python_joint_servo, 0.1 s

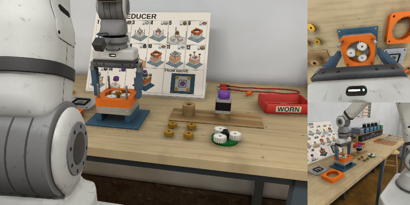R joints -6 16 117 0 47 6, 500 48 78, 0 0 -100, 0 100 0, 110. Torso joints 405. Base. Camera -222 -220 334, 91 21 -35, 22 -97 -1
arm.servo_j([-0.109, 0.284, 2.047, 0.003, 0.813, 0.102])
arm.gripper.move(0.110)
torso.move(0.405)
base.move(0.000, 0.000, 0.000)

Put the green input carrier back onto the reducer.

arm.servo_j([-0.109, 0.249, 2.020, 0.002, 0.876, 0.103])
